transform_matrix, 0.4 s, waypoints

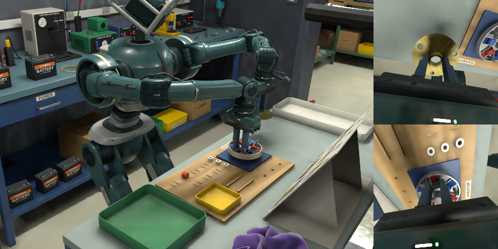R 484 21 951, 0 0 -100, -100 0 0, 19. L 425 234 1002, 0 0 -100, -1 -100 0, 34. Base. Camera 1088 -1006 1575, -57 70 -42, 76 65 4
right matrix: 0.001 -1.000 0.000 0.484 -1.000 -0.001 -0.002 0.021 0.002 0.000 -1.000 0.951; gripper: 0.019
left matrix: 1.000 -0.005 0.001 0.425 -0.005 -1.000 -0.003 0.234 0.001 0.003 -1.000 1.002; gripper: 0.034
base: 0.000 0.000 0.000

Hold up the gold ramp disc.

right matrix: 0.000 -1.000 0.001 0.485 -1.000 0.000 -0.001 0.021 0.001 -0.001 -1.000 0.947; gripper: 0.000
left matrix: 1.000 -0.006 0.001 0.425 -0.006 -1.000 -0.003 0.234 0.001 0.003 -1.000 1.003; gripper: 0.000
